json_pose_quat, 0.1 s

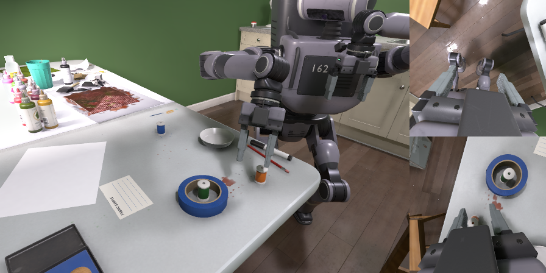R 612 -345 81, 42 -14 -90, -32 -95 0, 51. L 340 -32 154, 0 0 -100, 0 -100 0, 94. Camera 1089 -453 391, -88 -1 -48, -3 100 4
{"right": {"position": [0.612, -0.345, 0.081], "rotation": [0.035, 0.962, -0.156, 0.223], "gripper": 0.051}, "left": {"position": [0.340, -0.032, 0.154], "rotation": [0.001, 1.000, 0.001, 0.000], "gripper": 0.094}}

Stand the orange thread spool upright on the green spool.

{"right": {"position": [0.603, -0.324, 0.072], "rotation": [0.034, 0.964, -0.140, 0.223]}}
